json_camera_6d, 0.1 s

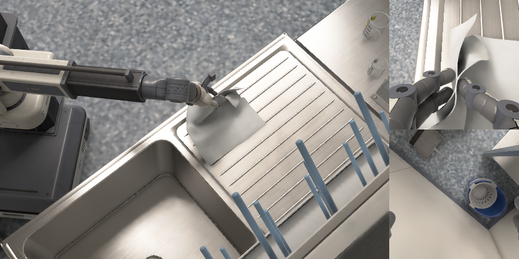R -842 346 1378, 0 41 91, 100 8 -4, 126, tips 0 -75 146, 12 74 147, -12 74 147. L 60 -104 1623, 44 3 90, 63 71 -33, 0, tips 0 10 147, 12 -6 148, -12 -7 147. Camera 2418, 0 -41 -91
{"right": {"position": [-0.842, 0.346, 1.378], "rotation": [0.089, -0.908, 0.410, 0.996, 0.081, -0.038], "gripper": 0.126, "thumb": [0.000, -0.075, 0.146], "index": [0.012, 0.074, 0.147], "middle": [-0.012, 0.074, 0.147]}, "left": {"position": [0.060, -0.104, 1.623], "rotation": [0.642, -0.708, -0.292, 0.628, 0.705, -0.329], "gripper": 0.000, "thumb": [0.000, 0.010, 0.147], "index": [0.012, -0.006, 0.148], "middle": [-0.012, -0.007, 0.147]}}

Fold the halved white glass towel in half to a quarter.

{"right": {"position": [-0.842, 0.345, 1.378], "rotation": [0.089, -0.907, 0.411, 0.996, 0.080, -0.039], "gripper": 0.126, "thumb": [0.000, -0.075, 0.146], "index": [0.012, 0.074, 0.147], "middle": [-0.012, 0.074, 0.147]}, "left": {"position": [0.052, -0.108, 1.637], "rotation": [0.640, -0.711, -0.290, 0.628, 0.702, -0.336], "gripper": 0.000, "thumb": [0.000, -0.001, 0.142], "index": [0.012, 0.004, 0.144], "middle": [-0.012, 0.000, 0.144]}}
